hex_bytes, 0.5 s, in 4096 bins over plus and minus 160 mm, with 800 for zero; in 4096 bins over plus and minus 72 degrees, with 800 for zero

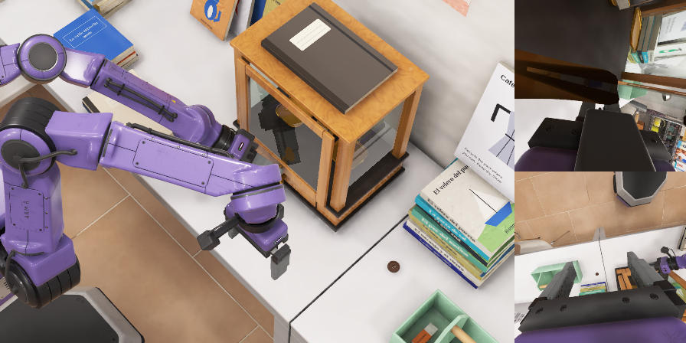R -9 1299 615, 0 100 0, -69 0 73, 94. L 23 1615 948, 81 52 -27, 40 -82 -41, 19. Camera 1725, -1 86 51, 100 1 0

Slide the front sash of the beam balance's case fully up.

7FF7FC8038008008000008328BA790800800800E4D
